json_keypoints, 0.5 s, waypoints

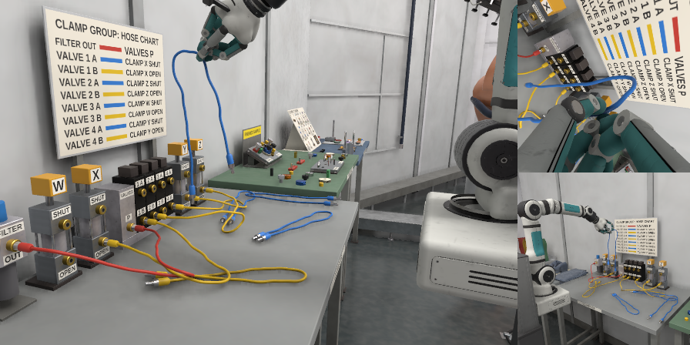R 643 39 460, 80 -3 -60, 15 -96 25, 14, tips 0 -9 147, -20 7 93, 16 21 147, -5 8 146, 12 4 124. Base. Camera 159 806 393, 40 -89 -22, -91 -41 1
{"arm": {"points": [547.2, 42.3, 532.1, 640.4, 54.9, 455.6, 645.6, 22.2, 464.1], "thumb": [0.0, -9.5, 147.3], "index": [-20.0, 6.8, 93.0], "middle": [15.7, 21.2, 146.7], "ring": [-5.2, 7.9, 146.4], "little": [12.4, 3.7, 124.3]}, "base": [0.0, 0.0, 0.000]}

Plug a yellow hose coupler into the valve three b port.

{"arm": {"points": [547.4, 42.6, 532.2, 641.7, 48.4, 457.5, 644.7, 29.2, 462.5], "thumb": [0.0, -4.7, 144.6], "index": [-20.0, 6.7, 93.9], "middle": [15.3, 20.9, 146.6], "ring": [-2.3, 4.1, 143.7], "little": [12.7, 3.6, 124.0]}, "base": [0.1, -0.1, 0.000]}
